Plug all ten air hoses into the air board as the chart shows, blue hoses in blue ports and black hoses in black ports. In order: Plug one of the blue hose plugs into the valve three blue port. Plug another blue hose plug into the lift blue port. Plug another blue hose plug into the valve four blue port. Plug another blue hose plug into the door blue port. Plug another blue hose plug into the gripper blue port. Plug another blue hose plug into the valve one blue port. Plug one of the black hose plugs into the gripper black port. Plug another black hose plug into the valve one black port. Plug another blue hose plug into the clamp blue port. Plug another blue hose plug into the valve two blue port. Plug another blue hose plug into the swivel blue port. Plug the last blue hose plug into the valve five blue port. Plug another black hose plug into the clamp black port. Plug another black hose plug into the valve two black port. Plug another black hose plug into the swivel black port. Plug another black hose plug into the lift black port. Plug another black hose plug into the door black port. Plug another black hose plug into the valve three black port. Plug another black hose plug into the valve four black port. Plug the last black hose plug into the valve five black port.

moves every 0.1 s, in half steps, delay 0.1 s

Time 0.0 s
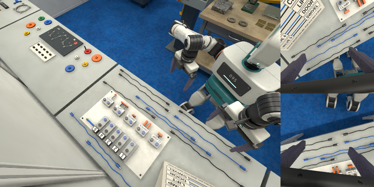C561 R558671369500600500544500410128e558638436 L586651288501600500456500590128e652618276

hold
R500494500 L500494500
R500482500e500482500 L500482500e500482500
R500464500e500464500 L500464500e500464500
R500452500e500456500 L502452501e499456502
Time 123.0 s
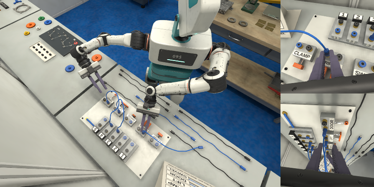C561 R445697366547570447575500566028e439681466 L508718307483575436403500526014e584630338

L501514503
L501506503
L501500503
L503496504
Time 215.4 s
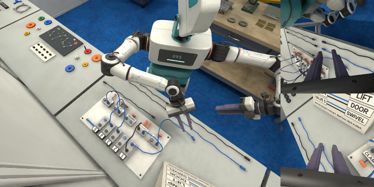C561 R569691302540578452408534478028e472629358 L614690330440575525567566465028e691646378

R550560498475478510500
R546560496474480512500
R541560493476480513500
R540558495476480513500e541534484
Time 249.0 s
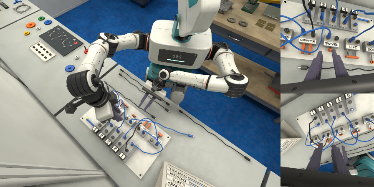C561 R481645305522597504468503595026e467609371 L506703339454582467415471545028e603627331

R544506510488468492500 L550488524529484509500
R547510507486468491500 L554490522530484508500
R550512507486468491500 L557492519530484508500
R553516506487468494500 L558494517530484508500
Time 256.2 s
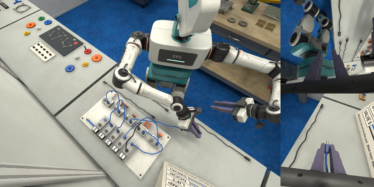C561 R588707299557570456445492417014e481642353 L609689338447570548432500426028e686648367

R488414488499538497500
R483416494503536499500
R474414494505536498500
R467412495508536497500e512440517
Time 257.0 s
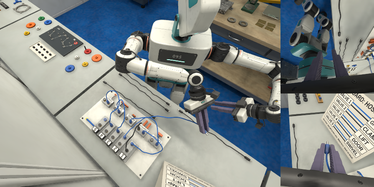C561 R577666294527572436408499461014e487617359 L609689338447570548432500426028e686648367

R444428497514532494500
R440426500514530494500
R436428500515530492500
R433432501516532490500
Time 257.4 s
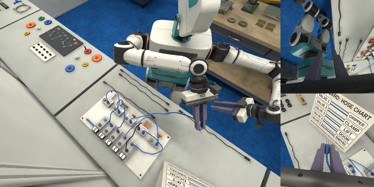C561 R566651294517577439402506481014e485612363 L609689338447570548432500426028e686648367

R434438499517530488500
R432444498517530488500
R428446501518528486500
R424446505518528486500
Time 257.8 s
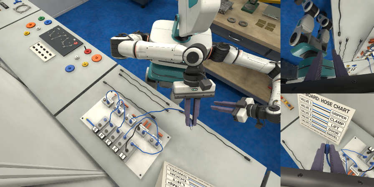C561 R551637294510584446402516506014e483607366 L609689338447570548432500426028e686648367

R421450506516528485500
R419454507517528484500
R414462507517528484500
R411466506516528481500
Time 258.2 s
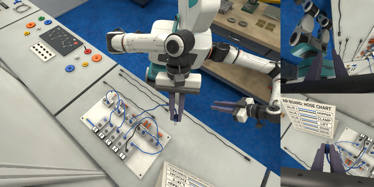C561 R533626295511589456408526529014e479604370 L609689338447570548432500426028e686648367

R415468505514526480500
R418472505514526480500
R417476506514526480500
R415480510512526479500
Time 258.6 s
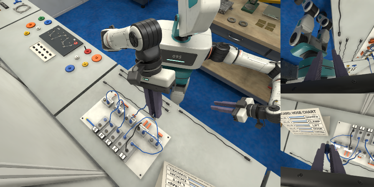C561 R514619297516592464421534551014e474603372 L609689338447570548432500426028e686648367

R411484510512526479500
R409488509513526477500
R413498509511524477500
R416506508509524478500
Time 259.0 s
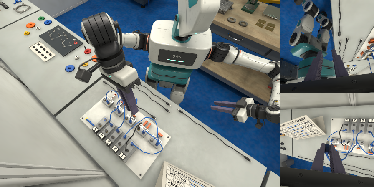C561 R492615299527591469442541570014e466605375 L609689338447570548433500426028e686648367

R413512514509526478500
R413518520509526478500
R415526523507524477500
R418534522507524477500
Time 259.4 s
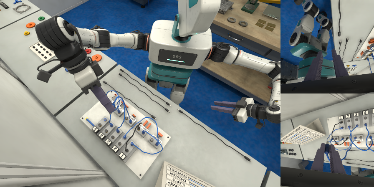C561 R475618302536588469462544581014e458608379 L609689338447570548433500426028e687648367

R417544524507524477500
R420554528505524476500
R423560530505524476500
R429562528506524478500
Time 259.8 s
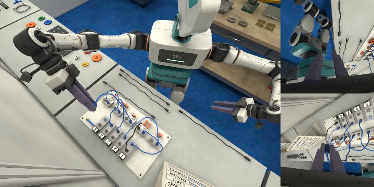C561 R457627307545582465486546588014e442619387 L609689337447570548433500426028e686648367

R439568524506522478500
R448576524505522480500e454556562
R456584527505520480500
R463588531506518483500
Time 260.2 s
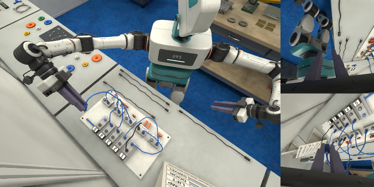C561 R443643313551575459510542590014e430632400 L609689337447570548433500426028e687648367

R470590530508516484500
R475592528508516484500
R483596525509514486500
R491596522511510487500
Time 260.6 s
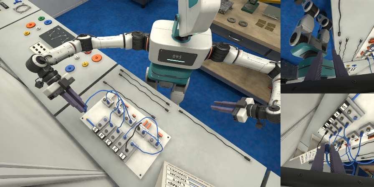C561 R435665320555570455529534589014e423646417 L609689338447570548433500426028e686648367

R502598519512508488500
R509600518515508487500
R518598518517504488500
R525594517517500488500
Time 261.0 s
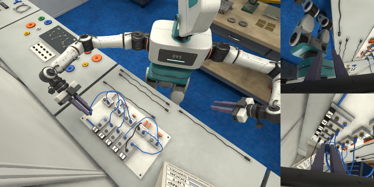C561 R436685324559569458537523590014e422650421 L609689338447570548433500426028e686648367

R534588512519498489500
R538576509520496490500e502508477
R524544505514496494500
R506512501
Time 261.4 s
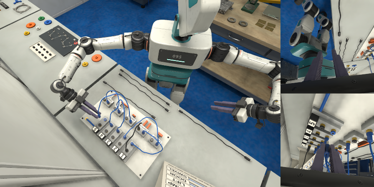C561 R443704327565569469537507593014e423653419 L609689338447570548432500426028e686648367

R499502502500500500500
hold
hold
hold
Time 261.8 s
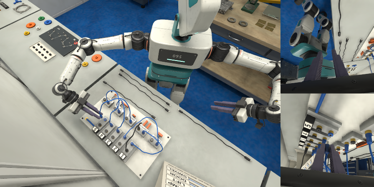C561 R444706327566569471536505593014e423653418 L609689338447570548432500426028e686648367

R509516500504498497500
R518532500509498495500
R516528499508498497500
R507514499503498499500
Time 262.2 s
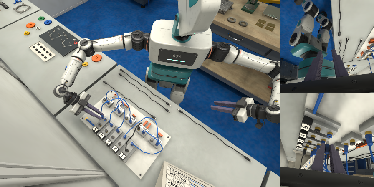C561 R446710327568568474535500594014e423655415 L609689338447570548432500426028e687648367

R502506501
hold
hold
hold
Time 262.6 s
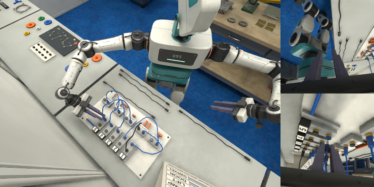C561 R447712327568568475535500594014e423655415 L609689338447570548432500426028e687648367

R499502502
R497504501
R497506501
R500506500
R502506501
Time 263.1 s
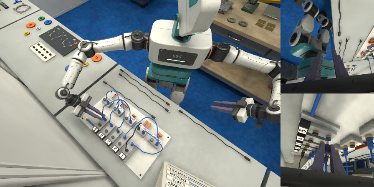C561 R446713327569568475535500594014e423655415 L609689338447570548432500426028e687648367

R502506501
hold
R500504500
R500504500
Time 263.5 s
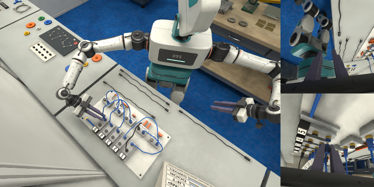C561 R447713327568568475535500594014e423655415 L609689338447570548432500426028e686648367

R500504500
R500506500
R501506498
R497506496
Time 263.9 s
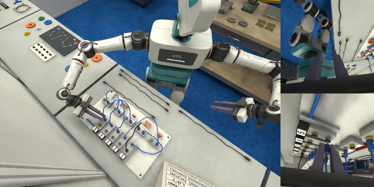C561 R447714327569568475535500594014e423656415 L609689338447570548432500426028e686648367

R499508497
hold
hold
hold
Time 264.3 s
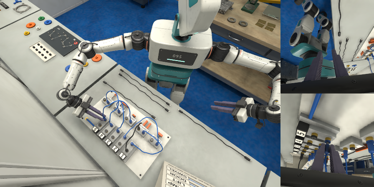C561 R447715327569568475534499594014e424656414 L609689338447570548432500426028e686648367

R497504496
R497506496
R497506496
R496510498
R496512498
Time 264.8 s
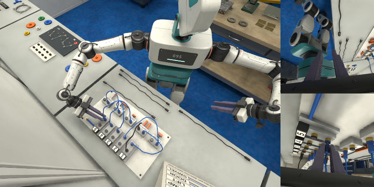C561 R447715327569568475534499594014e424656414 L609689338447570548432500426028e687648367

R496512498
R496514498
hold
R495516497
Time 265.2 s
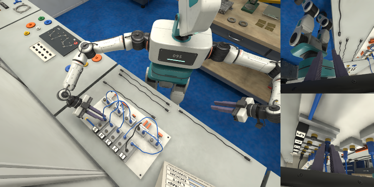C561 R447716327570567475534500594014e424657414 L609689338447570548432500426028e687648367

R495518497
R495520497
R495522497
R496520500
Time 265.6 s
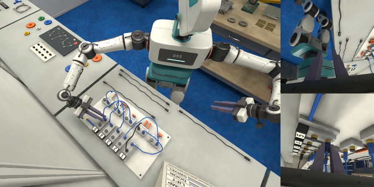C561 R447717327570567475534500594014e424657413 L609689338447570548432500426028e687648367

R496520498
hold
R496522498
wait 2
R497512501
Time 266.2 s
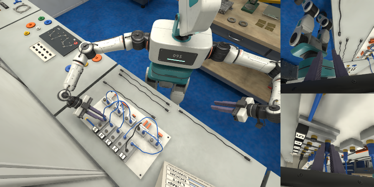C561 R447717327570567475534500594014e424657413 L609689338447570548432500426028e686648367

R497504501
R499498502
R499494502
R498492499
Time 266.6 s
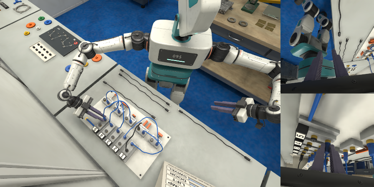C561 R447717327569568475535500594014e424657414 L609689337447570548433500426028e687648367

hold
hold
R500500500
hold
R499500502500500500500
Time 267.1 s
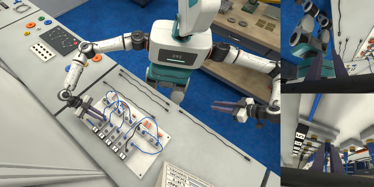C561 R447717327568568475535500594014e424657414 L609689337447570548432500426028e686648367

hold
R499500502500500500515
R500500500500500500513
hold
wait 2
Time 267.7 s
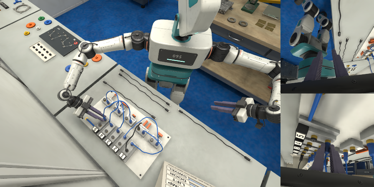C561 R447717327569568475535500594023e424657414 L609689338447570548432500426028e686648367

hold
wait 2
R497490501
R490482502
R482476505
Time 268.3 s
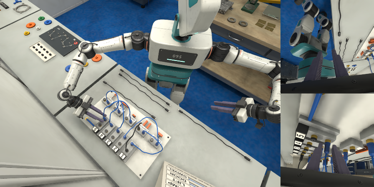C561 R446716327568568475535500594027e424656415 L609689338447570548432500426028e686648367

R479472507
R478460505502496505500
R479450498502492510500 L500502500
R485440495504488515500 L494510499
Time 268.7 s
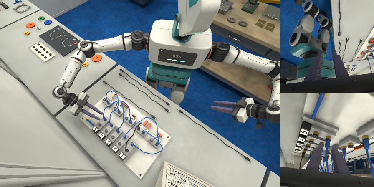C561 R442708328567570476533500594027e424654413 L609689338447570548432500426028e686648367

R493432492506486521500 L487522500502500501500
R503424486504482524500 L474534503
R511422483504480524500 L462544504501498503500
R518422482504478524500 L450554507503496504500
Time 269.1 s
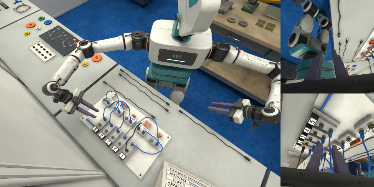C561 R440694326559579485523502597027e425649407 L605694338447570549432500426028e686649366

R522422482504478524500 L442558510505494504500
R527426480502478523500 L440558513
R534430481500478522500 L441556516501496503500
R539432479500478522500 L440552518503496504500
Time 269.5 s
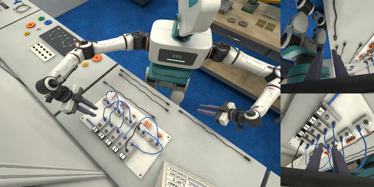C561 R445677322545589495506502600027e430640396 L593706340444567549434501425028e683652361

R544434479500478522500e541444453 L438548517503496504500
R545436480501478521500e545434462 L443546512501496503500e477512473
R545438482499480520500e551428469 L450544511501496503500
R547438481498480519500e557426474 L464538509
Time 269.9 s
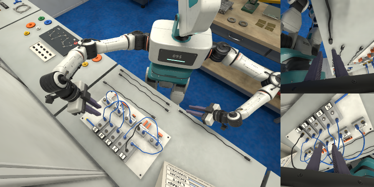C561 R454662318530595502489501599027e439627386 L580717343442565549436501423028e678656355

R547438481497478521500e561430474 L477530507501498503500
R546444482498480519500e558442477 L488520501
R540458486497484514500e553454483 L498512499
R529472490497488510500 L500506500
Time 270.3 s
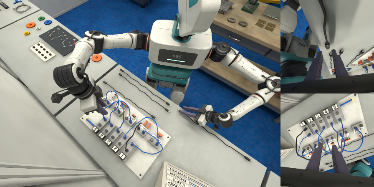C561 R465649314514599504473500596027e452612380 L574724345440563549437500422028e675659352

R517480493499492506500 L500502500
R506490496
hold
hold
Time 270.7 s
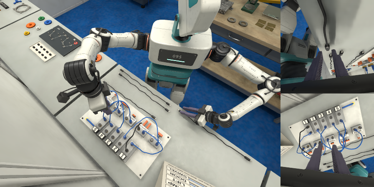C561 R469644312509600504467499594027e458608378 L574725345440563549437500422028e675659352

L497502501
L496506500
L490512502498502499500
L488516503
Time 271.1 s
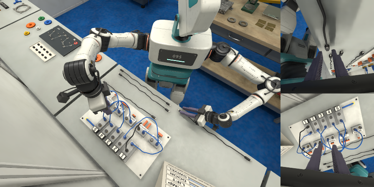C561 R469644312509600504467499594027e458608378 L574726345440563549437500422028e674660351

L491516505
R500500500499500502500 L496514503
L497508501
L498506499
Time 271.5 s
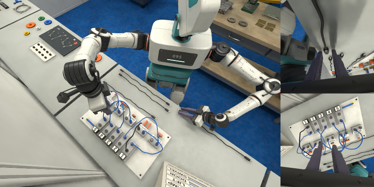C561 R469644312509600504467499594027e458608378 L572729346441564549437500423028e673661350

hold
hold
L500500500500500500473
hold
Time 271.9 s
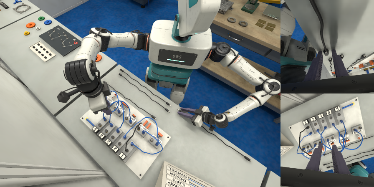C561 R469644312508600503467499594027e458608378 L571730346441564549437500423028e673661350

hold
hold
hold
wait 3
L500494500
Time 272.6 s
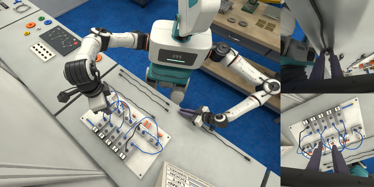C561 R469644312508600503467499594027e458608378 L571730346441564549437500423015e673661350

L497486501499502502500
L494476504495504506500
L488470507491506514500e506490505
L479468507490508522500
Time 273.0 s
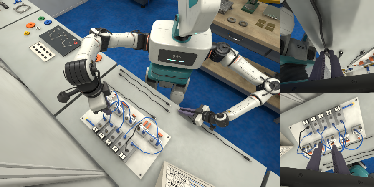C561 R469644312508600503467499594027e458608378 L570726346439563548435495424015e673661350

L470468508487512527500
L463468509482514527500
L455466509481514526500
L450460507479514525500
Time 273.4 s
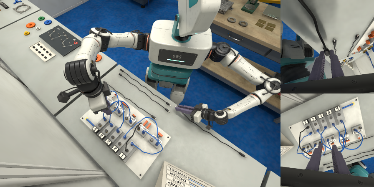C561 R469644312508600503467499594027e458608378 L563719348432557547431474432016e674661351

L444458502476512522500
L434454499472512517500
L423452494469510514500e460480463
R500500500 L419454488467504508500
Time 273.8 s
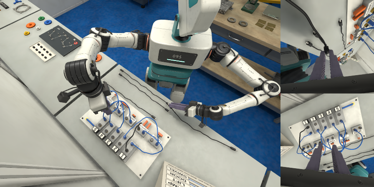C561 R469644312508600503467499594027e458608378 L547708348428556542431449449013e666660344

L420458481467498504500
L424462474467494500500
L425464470466492497500
L431468469467488495500e437426469
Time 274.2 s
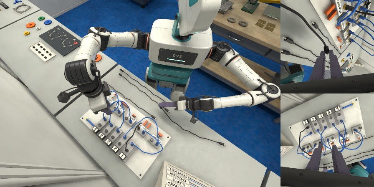C561 R469644312508600503467499594027e458607378 L530699343428565525432438462013e654650335

L438472468467484495500
L444478464470482494500
L448482461470480492500
L452486461472478493500
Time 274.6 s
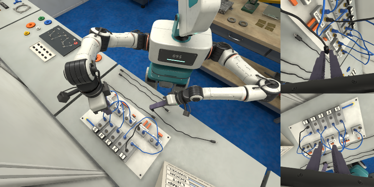C561 R469644312508600503467499594027e458608378 L518695336429571503432433468013e643637332

L458488462472476493500
L465488463474474494500
L471488464475474492500
L480492464477474493500
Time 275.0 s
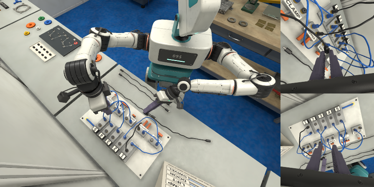C561 R469644312508600503467499594027e458608378 L509692328435572476434431470013e627626331

L489494463479472492500
L495496464480470490500
L500498467481470489500
L505502471483470485500e430474520
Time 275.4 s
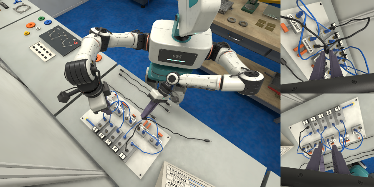C561 R469644312508600503467499594027e458608378 L507691320448571452436431467013e613622332

L510506476486470482500
L515508478490470480500
L519512478491472478500
L521516479493474477500
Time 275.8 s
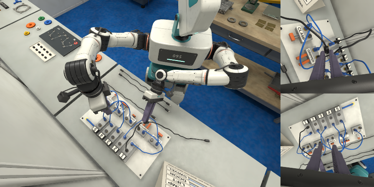C561 R469644312508600503467499594027e458608378 L510693313474571434435437458013e594618338

L522518482497476474500
L523520485500482469500
L525524485500488467500
L525524485502494468500
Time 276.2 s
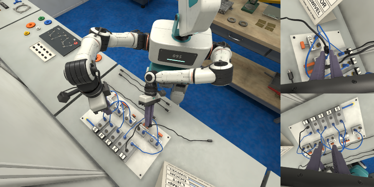C561 R469644312508600503467499594027e458608378 L515696310498573431430450449013e585619341

L522524486502500468500e471528504
L519526483502508468500e482538496
L513526482504514469500
L511524483504520473500
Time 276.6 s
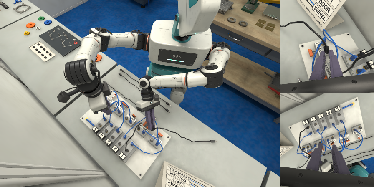C561 R469644312508600503467499594027e458608378 L519702306514573433418470450013e579625342

L507520486504526478500
L505516485505530480500
L503514484505532485500
L501510485503532488500
